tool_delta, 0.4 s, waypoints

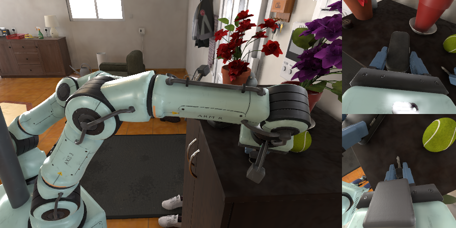R 214 321 411, 18 79 59, 96 0 -30, 23. L 159 300 572, 76 46 45, 47 7 -88, 62. Camera 347, 0 48 88, 100 -1 0

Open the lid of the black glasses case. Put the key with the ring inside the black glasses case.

R534495478496501508477 L503494499484499470490
